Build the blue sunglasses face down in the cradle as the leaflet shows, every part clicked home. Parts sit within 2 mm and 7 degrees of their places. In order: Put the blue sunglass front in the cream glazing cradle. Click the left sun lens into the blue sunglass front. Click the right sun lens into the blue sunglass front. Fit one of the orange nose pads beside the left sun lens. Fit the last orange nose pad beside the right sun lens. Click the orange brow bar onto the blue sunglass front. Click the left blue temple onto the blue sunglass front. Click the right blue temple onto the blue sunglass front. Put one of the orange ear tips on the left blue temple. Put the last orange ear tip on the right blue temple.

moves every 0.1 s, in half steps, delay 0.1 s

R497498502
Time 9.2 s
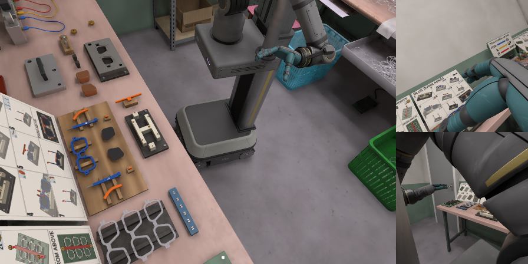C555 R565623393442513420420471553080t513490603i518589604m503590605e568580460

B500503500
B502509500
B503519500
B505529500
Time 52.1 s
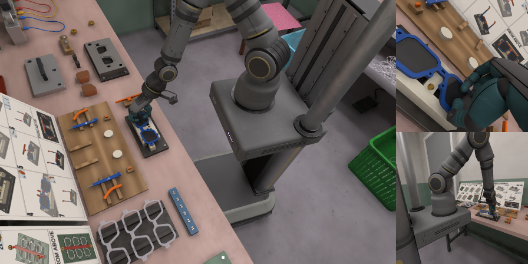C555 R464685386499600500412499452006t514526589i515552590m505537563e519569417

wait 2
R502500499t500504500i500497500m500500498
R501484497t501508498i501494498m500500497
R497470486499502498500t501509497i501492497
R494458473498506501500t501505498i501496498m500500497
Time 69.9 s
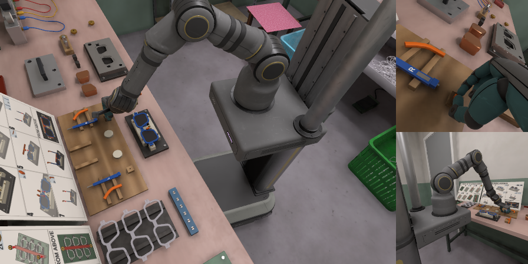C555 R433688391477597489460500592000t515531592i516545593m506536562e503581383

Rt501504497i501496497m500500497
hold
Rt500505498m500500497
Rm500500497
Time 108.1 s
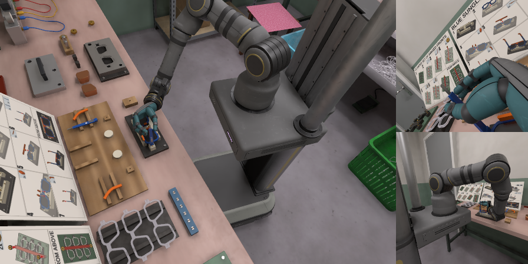C555 R475665362541498409409494459018t515523604i516552605m506554605e514605440

R497498504t499501500i503503501m499500500
R490490519502502499500i503500500
R484480537507504496500t500501500i501499500
R484466541515508487500
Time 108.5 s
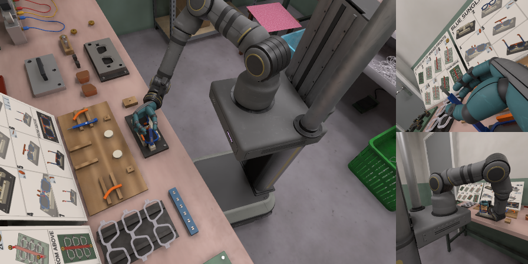C555 R474664363540498409409494460020t513523604i520556605m505556605e514605440

R484456537524512477500
R480452525530516472500
R471458518532518468500
R462470514535518469500
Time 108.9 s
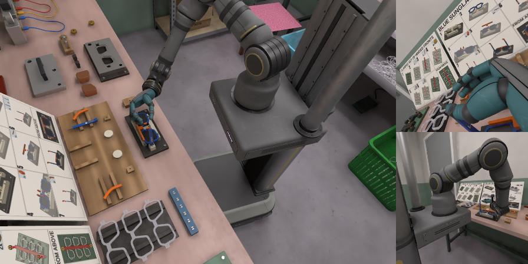C555 R471658369535505406406509466019t513523604i520555605m505556605e518593439

R456482511537518468500
R453492510540516468500
R452498509540516468500
R453500506540514468500
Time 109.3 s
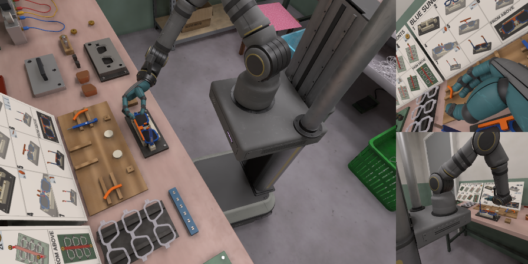C555 R465656371528519406408532479019t513523604i520555605m505556605e520579432

R455502505541514470500
R456504504542514472500
R458506503543514474500
R458506503544512473500
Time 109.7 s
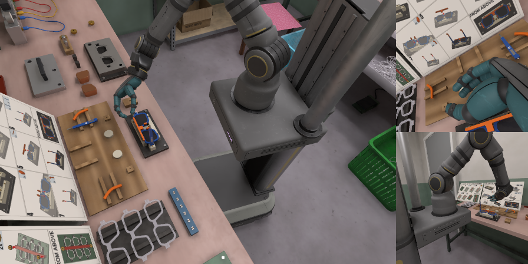C555 R458657372526535410413550494019t513523604i520555605m505556605e520571422

R458506503545512474500
R458506503546512476500
R458506503547512478500
R457506501547510481500
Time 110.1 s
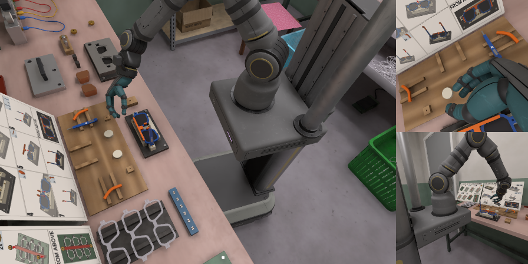C555 R451659372527552419422561513019t513523604i520555605m505556605e518567411

R457506501547510482500
R456506499549510486500
R454506500550512488500
R454508500552512491500
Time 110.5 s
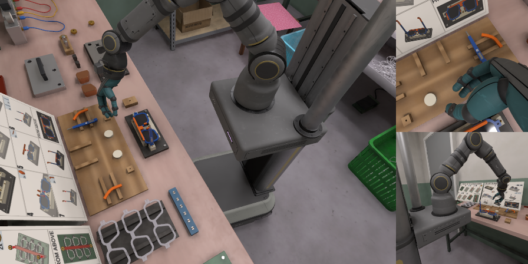C555 R445661373529568433429562533019t513523604i520555605m505556605e515566399

R453510501552512494500
R452510500552512498500
R450512501552514503500
R448514502552516507500
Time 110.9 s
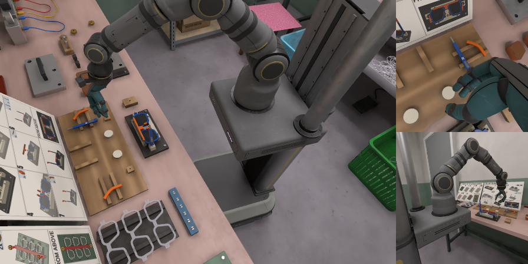C555 R437663374528583452434553553019t513523604i520555605m505556605e511570388

R446516503550516511500
R444516502547518515500
R439518502545520518500
R435522502544522521500
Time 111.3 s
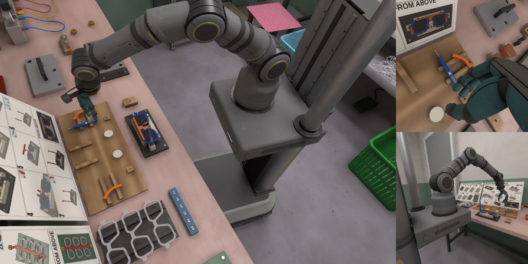C555 R430665375521593471437536569019t513523604i520555605m505555605e508576376

R431526504542524522500
R425532505539526524500
R426538507536526523500
R437546506528522521500
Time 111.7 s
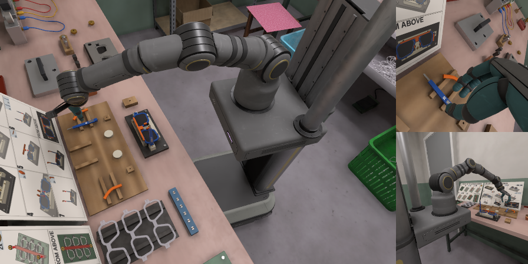C555 R417669376506600494445509583019t513523604i520555605m505555605e504589366

R455548505520516514500
R472538504
R487522505505504504500
hold
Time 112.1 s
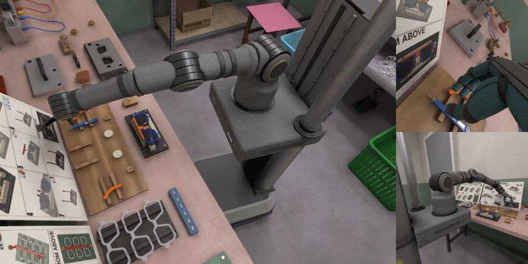C555 R409676377498600504452495588019t513523604i520555605m505555605e499607366

hold
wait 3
R501500502
hold
hold
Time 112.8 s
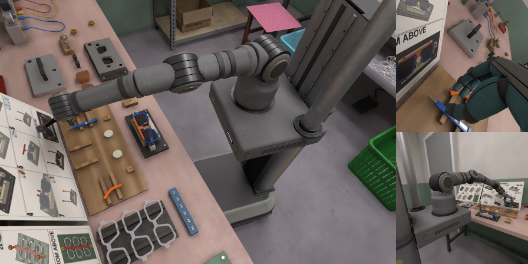C555 R409676377498600505452495588019t513523604i520555605m505555605e499609366

R501500502
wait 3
R501514502
R501530502
R499544503
R499546503
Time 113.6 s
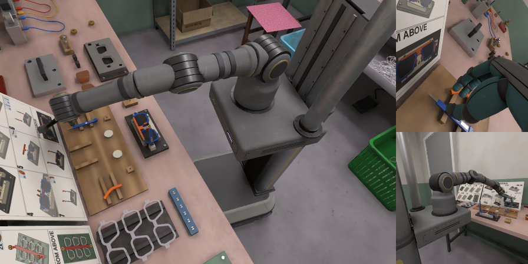C555 R409678378498600505453495588019t513523604i520555605m505555605e499609366

R499542503
R499532503
R499524503
R499516503
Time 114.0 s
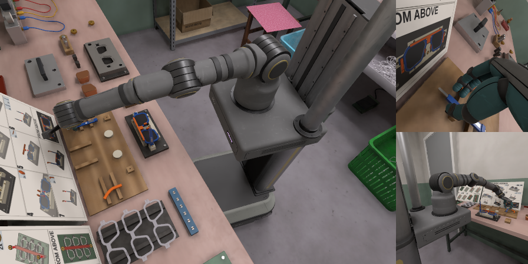C555 R409685378498600505452495588019t513523604i520555605m505555605e498615367

hold
hold
hold
hold
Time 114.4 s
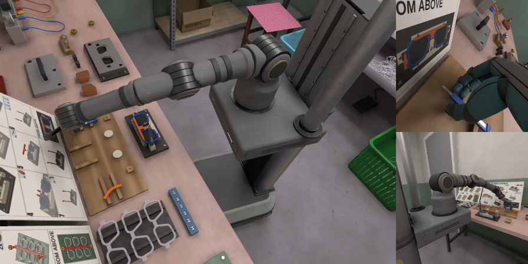C555 R409687378498600505453495588019t513523604i520555605m505555605e498617368

Rt500503500i500495500m500496500
Rt500504500m500495500
Ri500494500m500495500
Rt500504500i500494500m500495500
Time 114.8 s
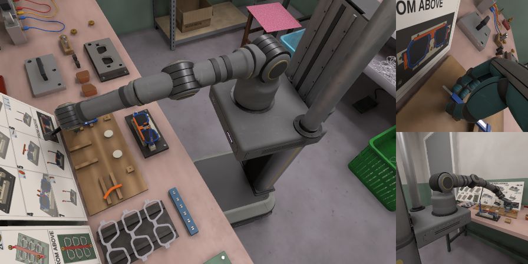C555 R409687378498600505453495588014t513525604i520552606m505553605e498617368

Rt500503500i500494500m500495500
Rt499503501i500494500m500495500
Rt500499500m500494499
Rt500503499i500497499m500499499
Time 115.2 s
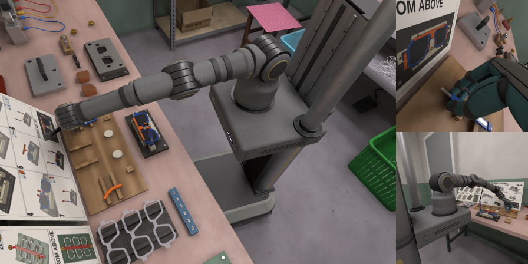C555 R409687378498600505452495588007t513528604i520547606m505548606e498617368

Rt501508497i499497498m500498498
Rt501513496i499496498m500498498
Rm500496498
Rt501510497
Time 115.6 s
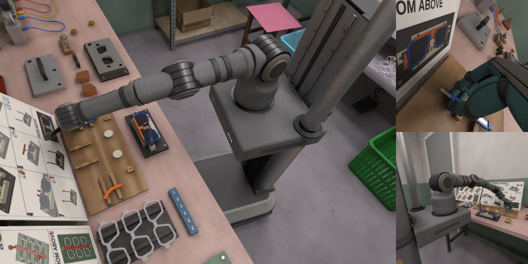C555 R409687378498600505453495588005t513528604i520545606m505547605e498617368

Rt501507498
Rm499496499
hold
hold
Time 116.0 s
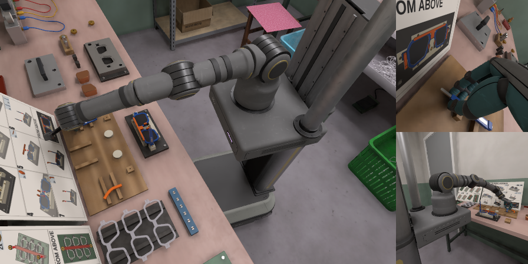C555 R409687378498600505453495588004t513529604i520545606m506547605e498617368

R501482502
R502466503496498500500
R506446506485492502500
R512438509471486502500
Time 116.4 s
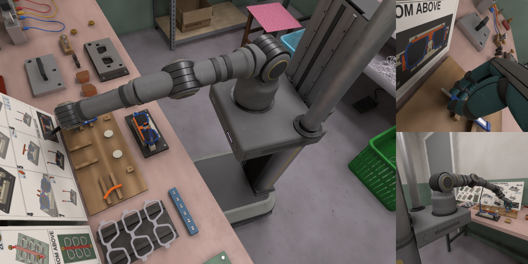C555 R409685378498600504452495588004t513529604i520545606m505547606e498614367

R516436512461482504500
R520438512455482505500t502510497i498495498m500496498
R520442512455480505500t502511497i498494498
R520444512453480506500m500495497
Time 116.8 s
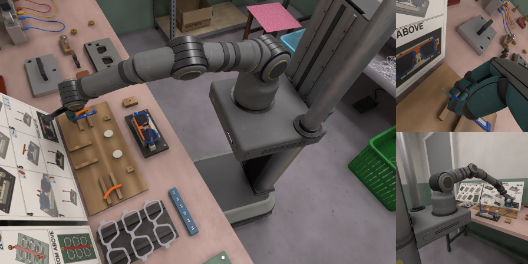C555 R410676379496599486445509583004t513529604i520545606m505547606e501596368

R520448512453480506500
R519450513453480506500i499493497
R519454513453480506500
R520458512454480508500
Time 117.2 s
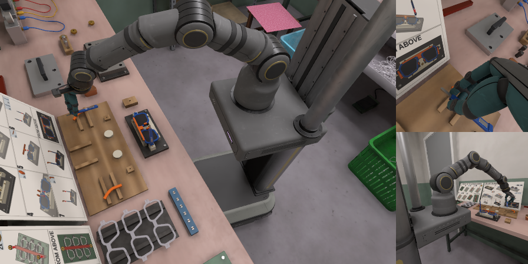C555 R414668380496592461436527572004t513529604i520545606m505546605e504581380

R521462513454480508500
R524466514453480510500
R527470515453480510500
R529472516453480510500
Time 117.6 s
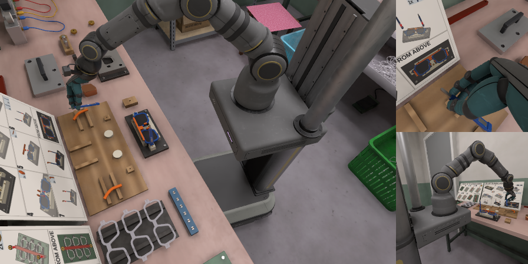C555 R417662381497580440428540556004t513529605i521545605m505546605e507575396

R531476515454480512500
R532480516452480513500
R535484517452480513500
R537486516453478515500
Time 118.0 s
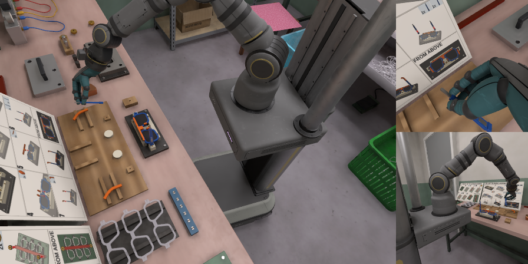C555 R422657382500563422420547538004t513529605i521545605m505546605e511575414

R539488517454478517500
R541492516455478518500
R544494517455478518500
R545498518456476520500
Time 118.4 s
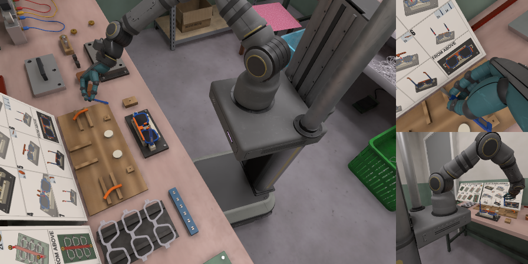C555 R429655384506543410413546517004t513529605i521545605m505546605e515582430

R549500518458474519500
R552502519459474521500t501512496i498495498m500497499
R558504518462472522500e527576552
R564506519463472523500e525574544
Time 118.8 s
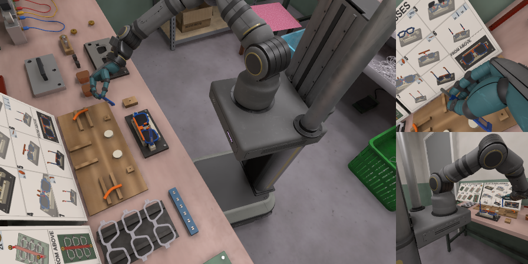C555 R437654387515523404408538495004t513529605i520545605m506546605e520593441

R572508522464470522500e526572538
R577512523466468521500e524566530
R577522523470468519500e517566522
R574532521474470519500e512568516
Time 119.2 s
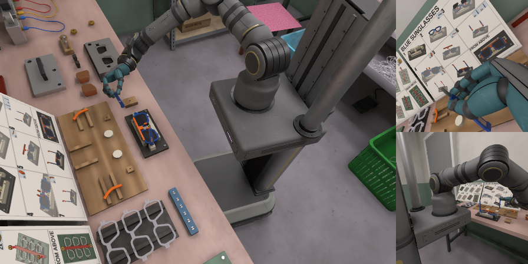C555 R448655390528507404406523474004t513529604i520545606m506547605e524604448

R554542515480478514500e501558506
R534544508489486509500e497550502
R515534503495492503500t502509497m499496498
R504520500t502508497i499495498m499497498
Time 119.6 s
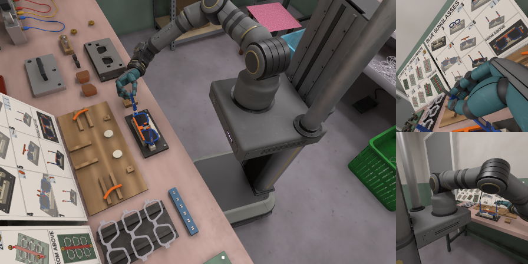C555 R458660393540499408409511460004t513529604i520545606m506547605e525613450

hold
Rm500497499
hold
hold
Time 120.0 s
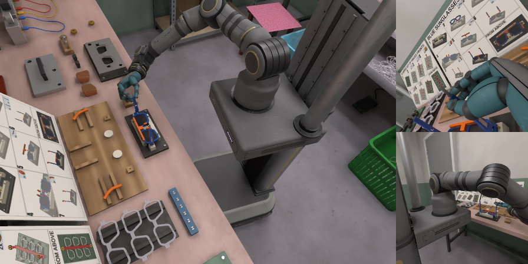C555 R459663393542498409410511458004t514529604i520545605m505547605e525616449

hold
hold
R499498498
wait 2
R497500499501506506500
R497500499502510512500
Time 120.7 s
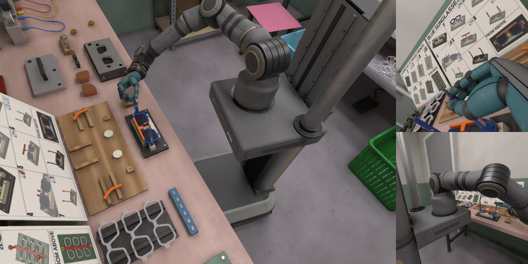C555 R459663393542498409410511458004t514529604i520546605m506547606e525616449

R497502499
hold
hold
hold
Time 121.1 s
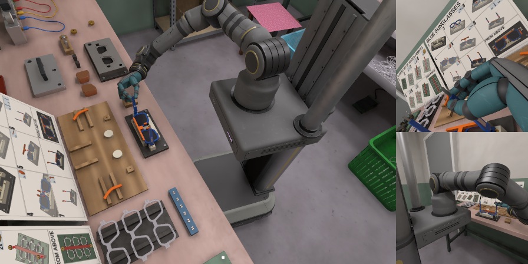C555 R458663393538501408408506462004t514529604i520546605m506547606e526616450

R500500500
hold
Rt500508498i499496499
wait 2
R500502500499502503500
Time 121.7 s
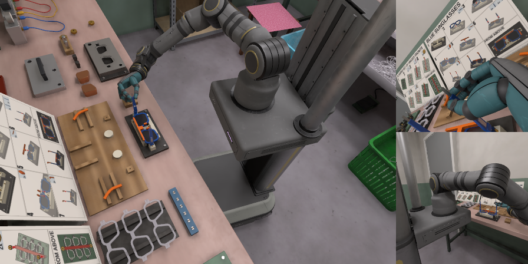C555 R458663393538501407408506462005t513529604i520546606m506547606e526616450

hold
R500504500
hold
R500504500
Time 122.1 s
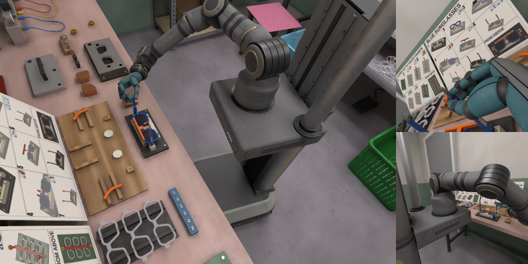C555 R458663393537501407407505463005t513529604i520546606m506547606e527616451

R500504500
hold
hold
Rt501509497i499494498m499496498
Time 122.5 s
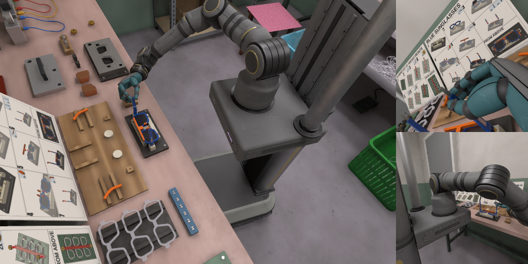C555 R458664393537501407407505463004t514529604i520546606m505547606e527617451

Rt501510497m499495498
Rt501511496m499495497
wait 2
R499498498i498493498
R499494498
hold
R498494501t500509497i498494497m500496498
Rt500507498i499495498m500497499
